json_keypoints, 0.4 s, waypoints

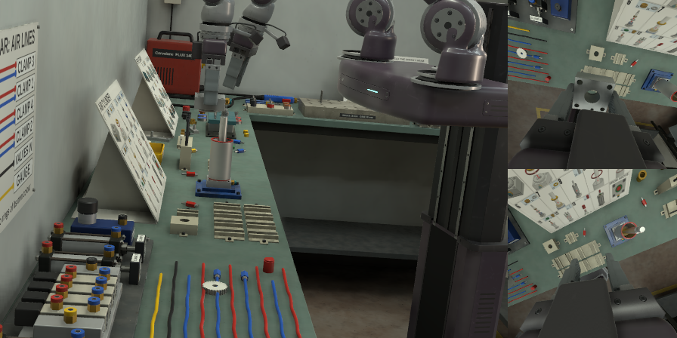R 337 -326 313, 23 -12 -97, -45 -89 0, 50. L 435 -122 304, 0 0 -100, -21 -98 0, 64. Base. Camera 817 1518 543, -28 -93 -22, -96 27 9
{"right": {"points": [309.5, -312.2, 429.3, 352.4, -295.3, 313.2, 321.2, -357.6, 313.5]}, "left": {"points": [435.4, -121.9, 424.0, 426.4, -162.7, 304.0, 443.9, -80.9, 304.0]}, "base": [0.0, 0.0, 0.000]}

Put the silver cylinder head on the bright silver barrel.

{"right": {"points": [308.6, -312.3, 429.4, 351.7, -295.2, 313.4, 320.4, -357.5, 313.5]}, "left": {"points": [434.7, -123.3, 424.9, 426.8, -158.9, 304.8, 442.2, -87.0, 305.0]}, "base": [-18.9, -52.6, 0.000]}
